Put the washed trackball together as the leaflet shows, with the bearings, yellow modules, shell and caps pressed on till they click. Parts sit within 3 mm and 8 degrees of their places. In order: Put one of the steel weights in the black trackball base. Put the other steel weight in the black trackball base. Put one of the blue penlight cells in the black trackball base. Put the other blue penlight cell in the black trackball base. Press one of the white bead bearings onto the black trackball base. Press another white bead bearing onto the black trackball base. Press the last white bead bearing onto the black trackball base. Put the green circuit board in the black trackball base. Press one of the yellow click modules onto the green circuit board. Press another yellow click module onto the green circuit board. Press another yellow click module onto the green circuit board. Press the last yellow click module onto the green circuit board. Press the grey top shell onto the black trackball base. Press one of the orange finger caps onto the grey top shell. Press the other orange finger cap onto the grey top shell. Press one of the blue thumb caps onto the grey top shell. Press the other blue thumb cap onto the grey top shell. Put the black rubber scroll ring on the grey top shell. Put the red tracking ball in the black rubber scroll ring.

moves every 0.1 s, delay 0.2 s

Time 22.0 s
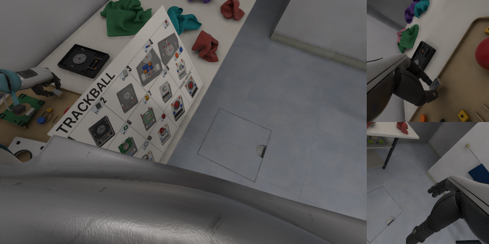C565 R619593291500600500526500597096t515488623i521606624m504606625e616576202 L384627344478596515452503412006t515468624i515439625m507455562e375572247 E515566

L535498542507495516500
L533501539507495515500
L528503533506496513500
L520507522504498510500
L513509513503499506500
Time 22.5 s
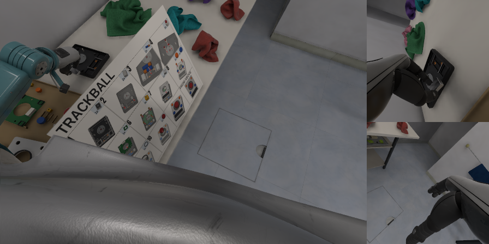C565 R619593290500600500526500597096t515488623i521606624m504606625e616576202 L400624364452585523460502409006t515468624i515439625m507455562e387586266 E515566

L506509506
L501506502
hold
hold
hold
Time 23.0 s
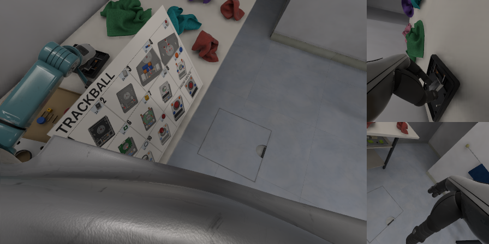C565 R619593290500600500526500597096t515488623i521606624m504606625e616576202 L404627369445580525461502408006t515468624i515439625m507455562e392590269 E515566

L500501499
L500503499501501500500
L500504499502501500500
L499505499t503485496
L500504500
L500504500
